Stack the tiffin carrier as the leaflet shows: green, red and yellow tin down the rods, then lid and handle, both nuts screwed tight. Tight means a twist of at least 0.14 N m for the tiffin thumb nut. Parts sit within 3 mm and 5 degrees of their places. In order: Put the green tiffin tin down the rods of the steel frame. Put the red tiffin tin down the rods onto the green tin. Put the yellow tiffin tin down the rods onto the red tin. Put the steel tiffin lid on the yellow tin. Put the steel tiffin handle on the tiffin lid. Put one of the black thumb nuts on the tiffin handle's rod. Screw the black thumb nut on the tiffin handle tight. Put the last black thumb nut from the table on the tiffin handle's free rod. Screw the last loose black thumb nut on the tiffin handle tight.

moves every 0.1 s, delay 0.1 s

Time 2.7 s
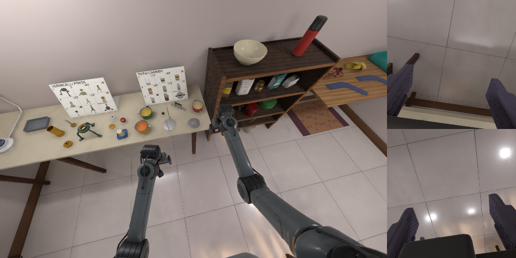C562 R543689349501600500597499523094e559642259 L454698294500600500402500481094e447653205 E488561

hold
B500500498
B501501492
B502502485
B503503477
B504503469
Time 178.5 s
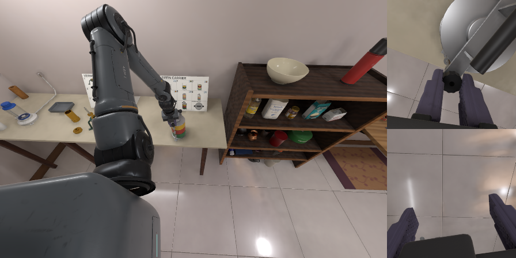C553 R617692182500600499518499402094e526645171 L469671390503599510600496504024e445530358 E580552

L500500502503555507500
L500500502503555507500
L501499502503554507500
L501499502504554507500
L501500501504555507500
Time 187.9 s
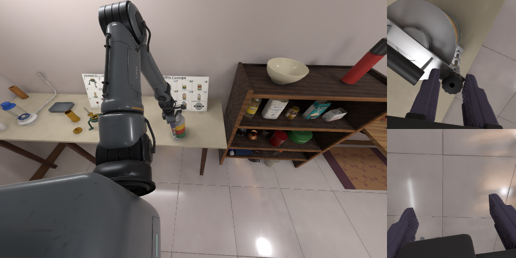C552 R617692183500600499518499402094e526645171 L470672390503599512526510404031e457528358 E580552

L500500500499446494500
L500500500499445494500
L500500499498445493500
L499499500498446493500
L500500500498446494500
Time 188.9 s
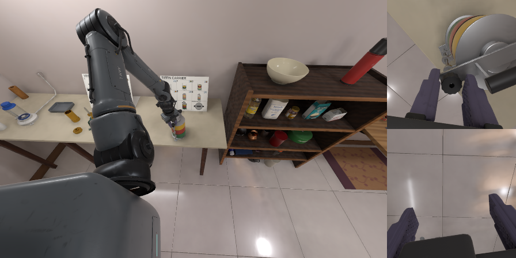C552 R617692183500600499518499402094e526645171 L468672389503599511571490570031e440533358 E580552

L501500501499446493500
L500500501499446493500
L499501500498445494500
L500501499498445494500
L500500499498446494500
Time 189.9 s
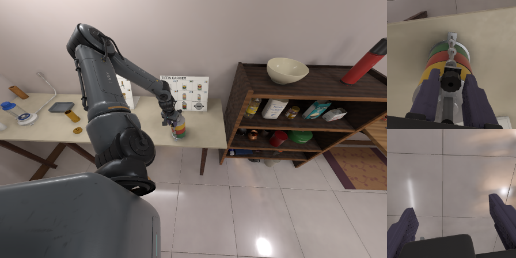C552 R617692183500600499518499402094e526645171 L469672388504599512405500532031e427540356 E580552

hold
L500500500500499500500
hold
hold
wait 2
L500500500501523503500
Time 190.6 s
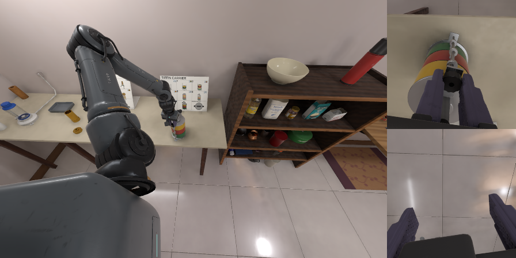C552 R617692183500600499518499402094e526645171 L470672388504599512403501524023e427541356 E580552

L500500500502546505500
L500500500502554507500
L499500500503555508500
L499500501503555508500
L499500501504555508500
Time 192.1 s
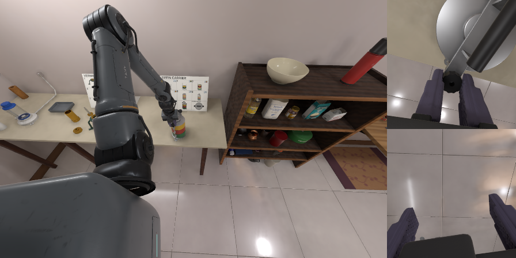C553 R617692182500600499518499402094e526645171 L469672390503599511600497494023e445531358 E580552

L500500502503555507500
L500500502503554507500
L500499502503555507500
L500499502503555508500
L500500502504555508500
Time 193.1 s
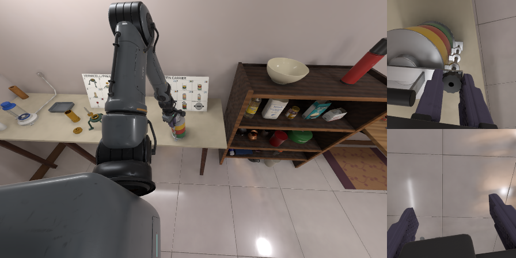C553 R617693187500600499521499402094e526647173 L464674389503599510447510416024e458529359 E580552

L500500501503535503507
L500500501502516501500
L500500501502505500500
hold
L500500500501500500500
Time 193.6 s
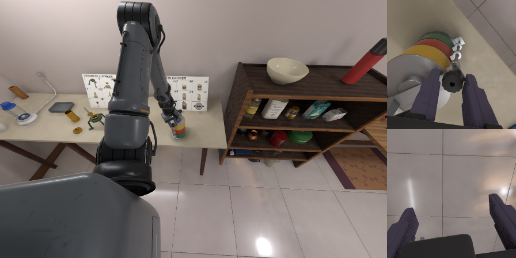C552 R617692183500600499518499402094e526645171 L470672389504599512415509449031e468527358 E580552

hold
hold
hold
L500500499499477497500
L500500499498454495500
L499500500498446494500
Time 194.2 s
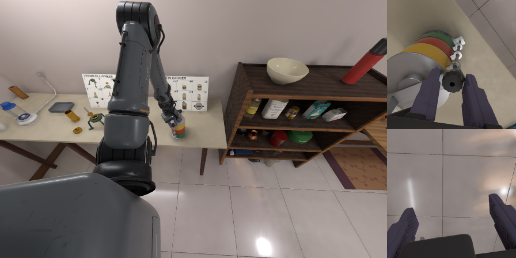C552 R618692183500600499518499402094e526645171 L470672389504599512423511438031e466527358 E580552

L500501500498446493500
L500501499498445493500
L499500500498445494500
L500500500498445494500
L500501500498446494500
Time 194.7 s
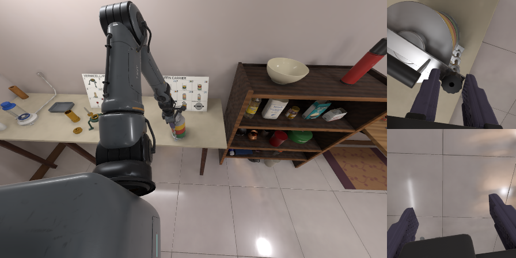C552 R617692183500600499518499402094e526645171 L470672390503599512516511402031e456528358 E580552

L500501500498446494500
L500500500498445494500
L500500500499445494500
L500500501499446494500
L500500500498445493500
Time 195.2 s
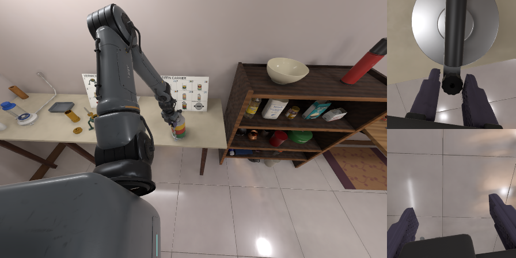C552 R617692183500600500518499402094e526645171 L469672390503599512593502464031e447530358 E580552

L500500500498445493500
L501500500498446494500
L500500500498446494500
L500500500498445494500
L500500500498445494500
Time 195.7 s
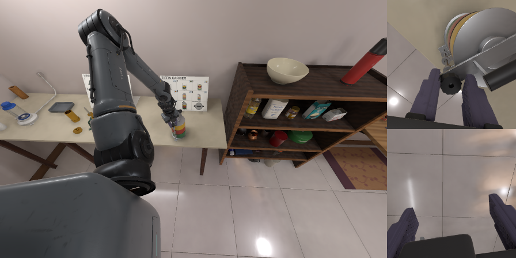C552 R618692183500600499518499402094e526645171 L468672390504599511578490562031e440533358 E580552

L500500500498445493500
L500500500498445493500
L499500500498446494500
L500500500498446494500
L500500500498445494500
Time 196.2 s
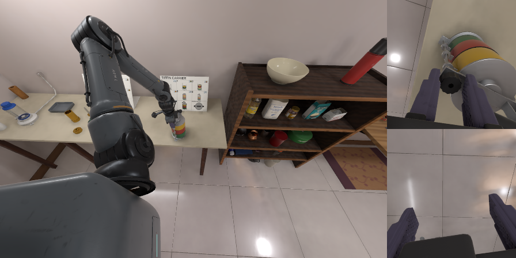C552 R617692183500600499518499402094e526645171 L468673389504599511485489598031e433537357 E580552

L500500500498445494500
L500500501498445494500
L501500501499449494483
L500500500499466496500
L500500500499484498500
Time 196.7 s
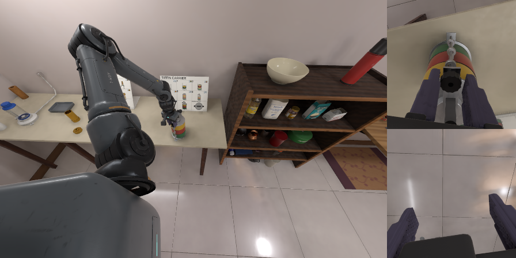C552 R617692183500600499518499402094e526645171 L469673389504599512407499538031e428541357 E580552

hold
L500500501500499500500
hold
hold
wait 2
L500500500501522502500
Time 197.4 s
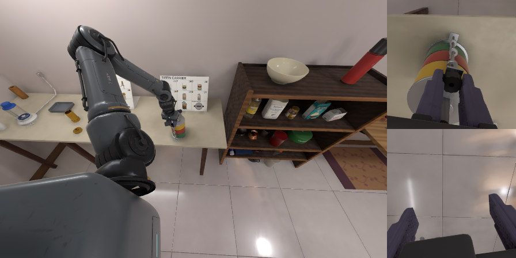C553 R617692183500600499518499402094e526645171 L469673389503599512403501524023e427541357 E580552

L500500500502545505500
L500500500502553507500
L499500501503553508500
L499500501503553508500
L499500501504553508500
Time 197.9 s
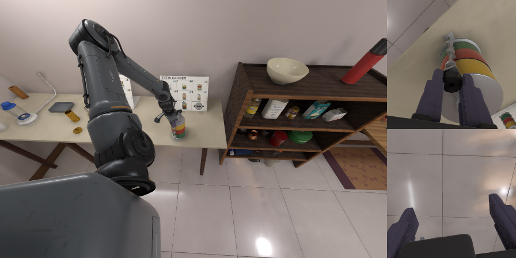C552 R618692183500600499518499402094e526645171 L469673388506599510453494588023e431538357 E580552

L499500502505553507500
L499500502505554507500
L499500502505554507500
L499500502505553507500
L499500502505553506500
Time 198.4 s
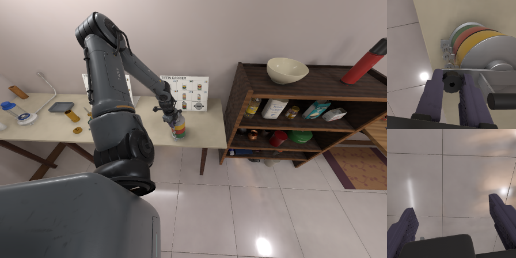C553 R618692183500600499518499402094e526645171 L468673389504600509551490585024e438535358 E580552

L499500503504553506500
L499500503504553506500
L499500503504553505500
L500500503503554505500
L500500503503554506500
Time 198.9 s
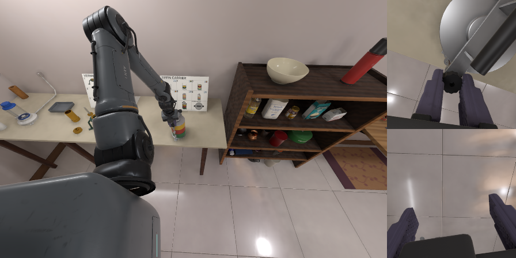C553 R617692182500600499518499402094e526645171 L468673390503599511600497501024e445531358 E580552

L501500503503553506500
L501500502503552506500
L501499502503548506500
L501499502503543506500
L501500502503536506500
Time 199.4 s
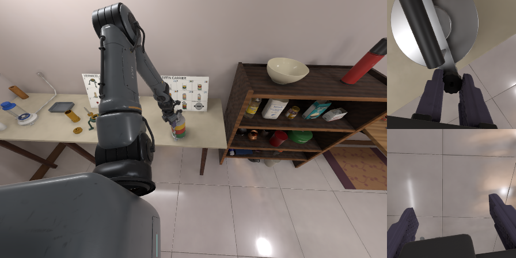C553 R617693187500600499521499402094e526647173 L464674390504599510561505421023e447531358 E580552

L500500501503529505500
L500500500503522504500
L500500499502516503500
L500500499501509502500
hold
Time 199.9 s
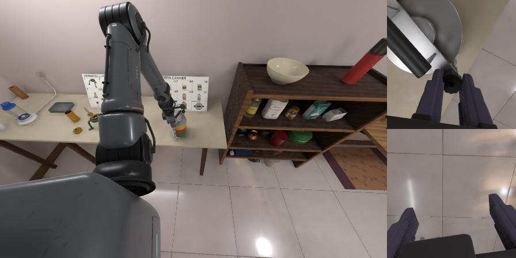C552 R617692183500600499518499402094e526645171 L470672390504599512518511402023e456528358 E580552

hold
L499500499500500501514
L499500499500500501508
hold
L500500498
hold
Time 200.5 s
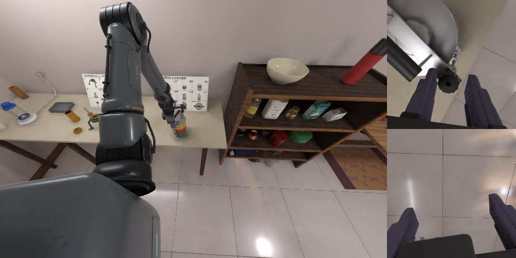C553 R617693187500600499521499402094e526647173 L464674391503599512520511403037e452530359 E580552

hold
hold
hold
L500494499
L500486498
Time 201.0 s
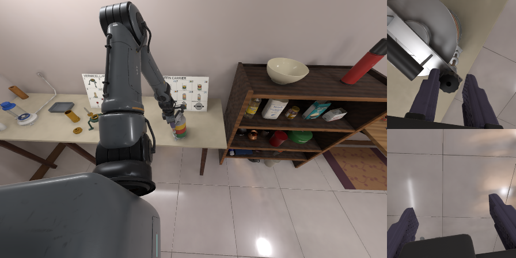C552 R617692183500600499518499402094e526645171 L470672390503599512517511402032e457528358 E580552

L501478496498500501500
L501473493496500502500
L500471486495500501500
L499471479495500501500
L498475476494500502500
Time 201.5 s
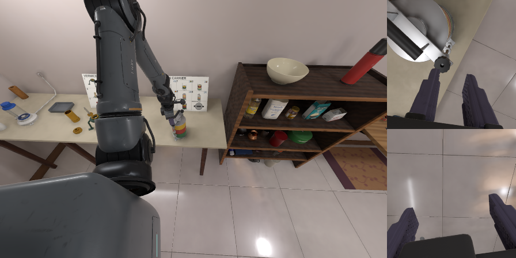C552 R617692183500600499518499402094e526645171 L470659385501600506517506402031e457518351 E580552

L498480478495500502500
L498488482497500501500
L499496486
L499500492
L500500498
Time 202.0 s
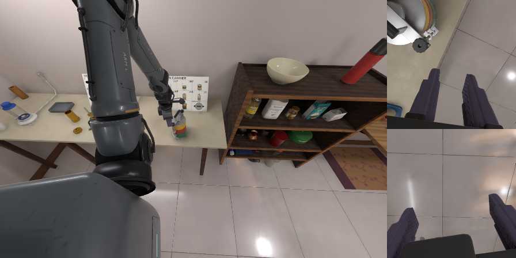C552 R617692183500600499518499402094e526645171 L469651375499600500517501401031e458509343 E580552

hold
hold
hold
hold
hold
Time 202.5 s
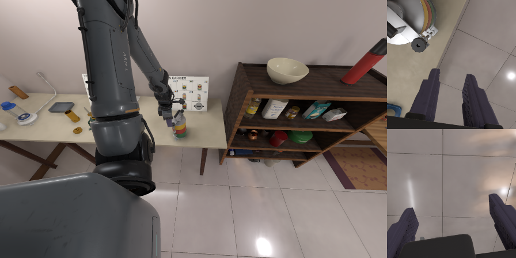C552 R617692183500600499518499402094e526645171 L469651375499600500517501401031e458509343 E580552

hold
hold
hold
hold
hold
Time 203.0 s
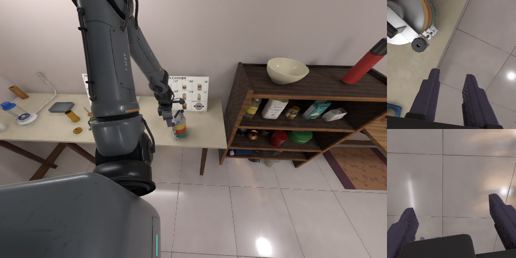C552 R617692183500600499518499402094e526645171 L469651375499600500517501401031e458509343 E580552

done
